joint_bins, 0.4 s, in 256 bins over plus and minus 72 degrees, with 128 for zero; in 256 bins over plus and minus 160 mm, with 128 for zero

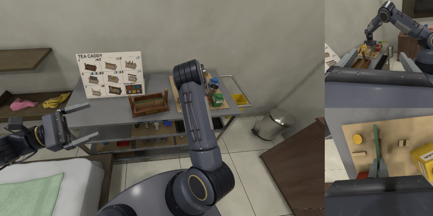R joints -4 55 -56 70 29 62 63, 535 -443 52, 0 0 -100, 96 -28 0, 5. L joints -2 7 -18 121 68 83 38, 364 96 329, 11 -99 -7, -98 -9 -20, 110. Torso joints 522. Base. Camera 43 -30 691, 58 -25 -77, -39 -92 0

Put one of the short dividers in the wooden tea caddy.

125 125 125 127 127 134 129 0 128 128 128 128 128 128 128 255 129 128 128 128
